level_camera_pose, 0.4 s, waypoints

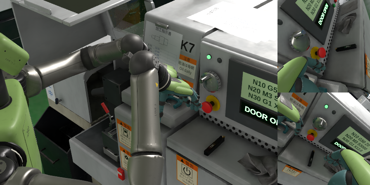R 60 679 946, 0 100 0, 82 0 58, 96, tips 15 -12 123, 21 106 124, 4 106 125, -13 107 122, -28 104 102. L 50 769 1158, 3 100 6, -99 2 12, 83, tips 15 1 126, 24 -96 126, 6 -98 126, -10 -40 66, -22 -39 59. Camera 1934, -3 54 84, 100 6 0
R515670487500600500582500558096t500500500i500500500m500500500r500500500l500500500 L513692540503600506401502512083t500500500i500500500m500500500r500500500l500500500

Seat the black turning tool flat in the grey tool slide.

R529665480500600500582500558096 L525702522507599510408502539074t500496499i500506499m501507500r500500499l501500501
